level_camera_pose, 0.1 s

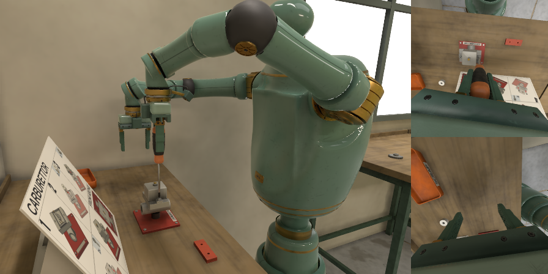R -254 286 1007, -1 100 0, 90 1 43, 80. L -121 203 728, 0 100 0, 29 0 -96, 29. Base. Camera 444, 1 23 97, 100 -3 0
R436572502499600500590501543080 L470551432500600500529500404029 B500500500

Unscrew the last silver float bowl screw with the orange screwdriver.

L469551432500600500482500402000
